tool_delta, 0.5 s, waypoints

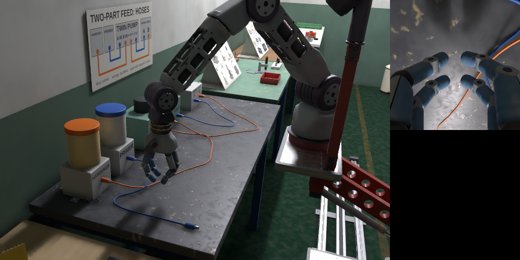R -82 573 975, 0 100 1, -95 0 32, 15, tips 18 -16 146, 18 16 146, -18 16 146, -18 -15 146. Base. Camera 654, 1 39 92, 100 -4 0

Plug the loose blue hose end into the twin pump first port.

R545460506501501569501i500500500m500500500r500500500 B500500500
